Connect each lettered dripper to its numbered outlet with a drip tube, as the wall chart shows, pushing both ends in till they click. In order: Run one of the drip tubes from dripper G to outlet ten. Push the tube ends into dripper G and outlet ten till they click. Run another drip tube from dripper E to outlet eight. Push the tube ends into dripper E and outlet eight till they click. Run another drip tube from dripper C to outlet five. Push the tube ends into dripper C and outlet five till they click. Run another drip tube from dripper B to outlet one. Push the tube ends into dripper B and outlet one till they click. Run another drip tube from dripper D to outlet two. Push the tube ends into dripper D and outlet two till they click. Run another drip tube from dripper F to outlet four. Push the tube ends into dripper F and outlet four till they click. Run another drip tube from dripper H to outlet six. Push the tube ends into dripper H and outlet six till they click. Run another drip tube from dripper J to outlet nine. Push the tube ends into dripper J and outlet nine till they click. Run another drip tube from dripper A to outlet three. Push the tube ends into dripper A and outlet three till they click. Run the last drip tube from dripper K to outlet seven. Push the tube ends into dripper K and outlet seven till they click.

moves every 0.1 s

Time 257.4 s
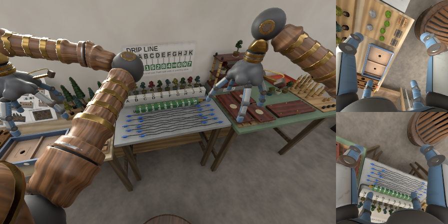C543 R572588366500600500401500516195t500390679i609500679m500609679r391500679e645562307 L364594354500600500599500484195t500610679i610500679m500390679r390500679e464548361

R500499499 L500499499t500499500i497500500m500503500r503500500
Lt500496501i493500502m500507502r507500502
Lt500479506i486500504m500514504r514500504
Lt500479507i486500504m500514504r514500504
Lt500479505i486500503m500514503r514500503
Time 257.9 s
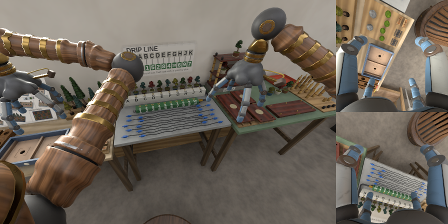C543 R573588366500600500401500516195t500390679i609500679m500609679r391500679e645562307 L364593354500600500599500484170t500592684i597500682m500403682r403500682e464548361

Lt500481503i486500503m500514503r514500503
Lt500485502i486500502m500514502r514500502
Lt500488500i486500501m500514501r514500501
Lt500493499i486500501m500514501r514500501
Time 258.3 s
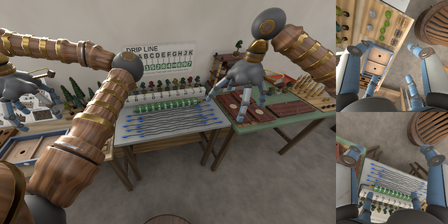C543 R573588366500600500401500516195t500390679i609500679m500609679r391500679e645562307 L364593354500600500599500484132t500572687i580500685m500420685r420500685e464548361

Lt500494499i486500500m500514500r514500500
Lt500493498i486500500m500514500r514500500
Lt500492498i486500499m500514499r514500499
Lt500491498i487500499m500514499r513500499
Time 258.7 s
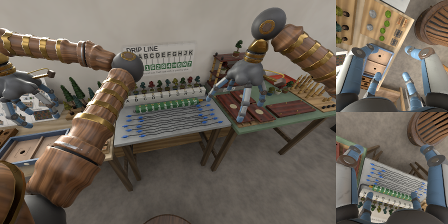C543 R573588366500600500401500516195t500390679i609500679m500609679r391500679e645562307 L364593354500600500599500484105t500562685i563500685m500437685r437500685e464548361

Lt500491497i490500498m500514498r510500498
Lt500492496i493500498m500513497r507500498
Lt500493496i495500498m500513497r505500498
L499499498t500494497i495500498m500513497r505500498
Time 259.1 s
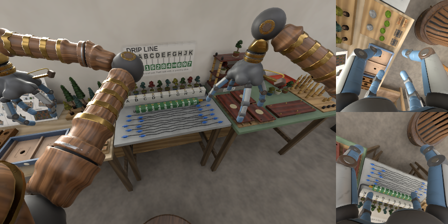C543 R573588366500600500401500516195t500390679i609500679m500609679r391500679e645562307 L364593354500600500599500484077t500551681i552500683m500454682r448500683e464548361

Li495500498m500513496r505500498
L500500498i496500498m500513496r504500498
L500500498i496500498m500512496r504500498
Lm500512495
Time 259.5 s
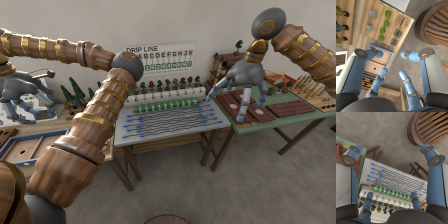C543 R573588366500600500401500516195t500390679i609500679m500609679r391500679e645562307 L364593353500600500599500484058t500547679i547500680m500470677r453500680e464548361

Rt500497498i500500499m500500499r500500499 Li498500499m500512495r502500499
Rt500515505i486500504m500486504r514500504 Lm500512494
Rt500521507 Lm500511494
Rt500521506i486500504m500486504r514500504 Lm500511493
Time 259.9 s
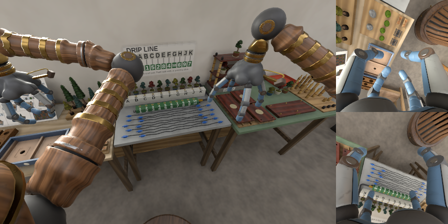C543 R573588366500600500401500516177t500403683i599500682m500599682r401500682e645562307 L364593353500600500599500484043t500547679i545500679m500485670r455500679e464548361

Rt500521504i486500503m500486503r514500503 Lm500511493
Rt500517502i486500502m500486502r514500502 Lm500510493
Rt500514501i486500502m500486502r514500502 Lm500510492
Rt500510500i486500501m500486501r514500501 Lm500510492
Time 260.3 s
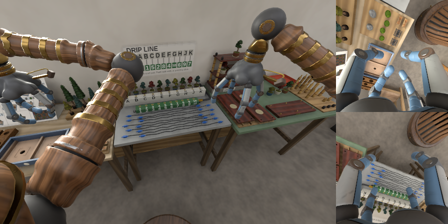C543 R573588366500600500401500516137t500426687i583500685m500583685r417500685e645562307 L364593353500600500599500484030t500547679i545500679m500497662r455500679e464548361

Rt500508499i486500501m500486501r514500501 Lm500509492
Rt500507499i486500500m500486500r514500500 Lm500509491
Rt500507498i486500500m500486500r514500500 Lm500508491
Rt500508497i486500499m500486499r514500499 Lm500508491
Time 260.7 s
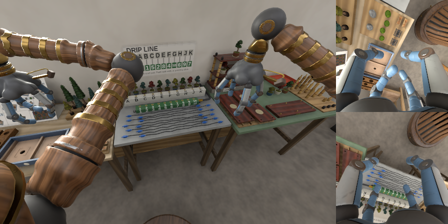C543 R573588366500600500401500516110t500436686i566500685m500566685r434500685e645562307 L364593353500600500599500484019t500547679i545500679m500509651r455500679e464548361

Rt500508497i489500499m500486499r511500499 Lm500508490
Rt500509496i492500498m500486498r508500498 Lm500507490
Rt500509496i495500498m500487497r505500498 Lm500507490
R499499498t500508497i496500498m500487497r504500498 Lm500506490
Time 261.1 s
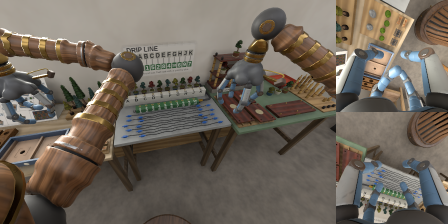C543 R573588366500600500401500516080t500449681i553500683m500548683r447500683e645562307 L364593353500600500599500484010t500547679i545500679m500518639r455500679e464548361

Rt500504498i496500498m500487496r504500498 Lm500506490
R500499498i496500498m500487496r504500498 Lm500505490
R500499498i496500498m500487496r504500498 Lm500505489
Ri496500498m500488495r504500498 Lm500504490
